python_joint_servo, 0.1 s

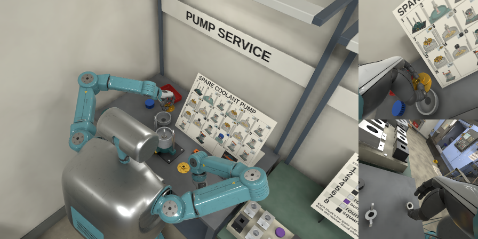R joints 128 44 -128 139 -68 92 39, 287 -267 39, 0 0 -100, -71 -70 0, 40, tips 15 19 124, 24 74 125, 6 74 125. L joints 122 45 -104 108 70 -63 72, 587 160 138, 1 -14 -99, -100 2 -1, 8, tips 18 -31 107, 18 -62 109, 6 -45 63. Torso joints 200. Base. Camera -222 -476 1240, 53 37 -76, 60 -80 3
right.servo_j([2.233, 0.766, -2.229, 2.418, -1.179, 1.597, 0.683])
right.gripper.move(0.040)
right.move_thumb(0.015, 0.019, 0.124)
right.move_index(0.024, 0.074, 0.125)
right.move_middle(0.006, 0.074, 0.125)
left.servo_j([2.128, 0.785, -1.817, 1.892, 1.225, -1.092, 1.262])
left.gripper.move(0.008)
left.move_thumb(0.018, -0.031, 0.107)
left.move_index(0.018, -0.062, 0.109)
left.move_middle(0.006, -0.045, 0.063)
torso.move(0.200)
base.move(0.000, 0.000, 0.000)

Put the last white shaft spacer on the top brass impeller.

right.servo_j([2.235, 0.766, -2.228, 2.420, -1.178, 1.598, 0.684])
right.gripper.move(0.039)
right.move_thumb(0.015, 0.020, 0.125)
left.servo_j([2.222, 0.800, -1.772, 2.046, 1.281, -1.228, 1.393])
left.gripper.move(0.000)
left.move_thumb(0.018, -0.038, 0.103)
left.move_index(0.019, -0.052, 0.104)
